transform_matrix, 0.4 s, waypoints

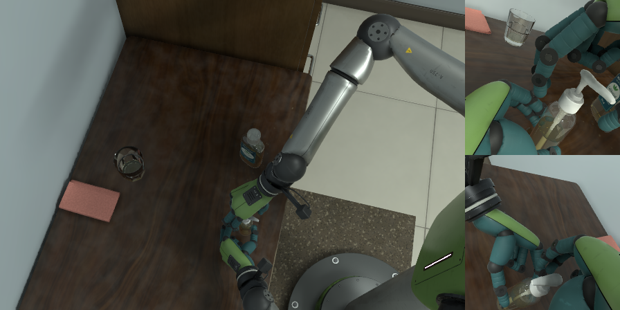R 487 64 116, -1 -1 -100, 57 82 -1, 60, tips 15 9 124, 24 84 125, 7 85 125, -10 40 66, -22 40 59. L 488 69 50, 7 -88 -47, -100 -8 0, 28, tips 17 -25 124, 24 -67 126, 7 -68 125, -10 -43 56, -22 -42 51. Camera 373 413 1338, 17 -36 -92, -88 -47 2
right matrix: -0.825 0.566 -0.006 0.487 0.566 0.825 -0.005 0.064 0.002 -0.008 -1.000 0.116; gripper: 0.060; thumb: 0.015 0.009 0.124; index: 0.024 0.084 0.125; middle: 0.007 0.085 0.125; ring: -0.010 0.040 0.066; little: -0.022 0.040 0.059
left matrix: 0.036 -0.997 0.072 0.488 -0.473 -0.081 -0.877 0.069 0.880 -0.003 -0.474 0.050; gripper: 0.028; thumb: 0.017 -0.025 0.124; index: 0.024 -0.067 0.126; middle: 0.007 -0.068 0.125; ring: -0.010 -0.043 0.056; little: -0.022 -0.042 0.051

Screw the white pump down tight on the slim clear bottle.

right matrix: -0.966 0.257 -0.007 0.490 0.257 0.966 -0.004 0.064 0.006 -0.005 -1.000 0.116; gripper: 0.061; thumb: 0.015 0.010 0.124; index: 0.024 0.085 0.125; little: -0.022 0.039 0.059
left matrix: 0.038 -0.997 0.071 0.488 -0.473 -0.081 -0.878 0.069 0.880 -0.001 -0.474 0.048; gripper: 0.014; thumb: 0.016 -0.059 0.111; index: 0.021 -0.049 0.119; middle: 0.005 -0.050 0.118
